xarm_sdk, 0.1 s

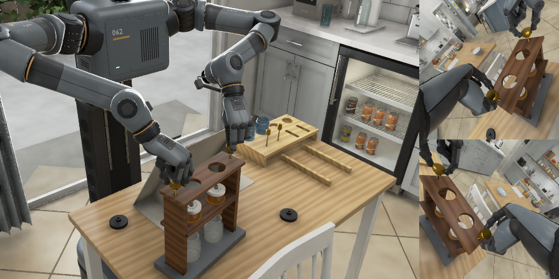R 594 -202 326, 0 0 -100, 85 53 0, 13, tips 17 25 124, 25 65 125, 6 45 64, -14 43 56. L 558 27 327, 2 0 -100, -92 39 -1, 13, tips 16 -25 123, 25 -65 125, 6 -45 64, -14 -43 57. Base. Camera 1259 -703 937, -64 58 -51, 66 75 3
right.set_servo_cartesian([593.8, -202.4, 326.1, -179.8, -0.1, 121.9])
right.set_gripper_position(117)
right.move_thumb(17.2, 25.5, 123.6)
right.move_index(25.2, 65.4, 124.7)
right.move_middle(5.6, 44.9, 63.5)
right.move_ring(-13.6, 42.8, 56.2)
left.set_servo_cartesian([557.9, 26.8, 326.7, -179.2, 0.4, -113.2])
left.set_gripper_position(114)
left.move_thumb(15.9, -25.3, 123.3)
left.move_index(25.1, -64.6, 125.0)
left.move_middle(5.6, -45.0, 63.6)
left.move_ring(-13.6, -43.2, 56.5)
base.move(0.0, 0.0, 0.0)

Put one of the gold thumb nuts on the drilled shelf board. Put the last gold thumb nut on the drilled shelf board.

right.set_servo_cartesian([592.6, -202.1, 321.9, -179.8, 0.0, 121.9])
right.set_gripper_position(0)
right.move_thumb(20.1, 40.7, 120.1)
right.move_index(24.2, 50.5, 119.8)
right.move_middle(5.6, 45.0, 63.4)
right.move_ring(-13.5, 42.8, 56.1)
left.set_servo_cartesian([557.4, 26.2, 323.6, -178.5, 0.5, -113.2])
left.set_gripper_position(0)
left.move_thumb(19.0, -40.1, 119.4)
left.move_index(24.2, -49.2, 120.0)
left.move_ring(-13.5, -43.3, 56.6)
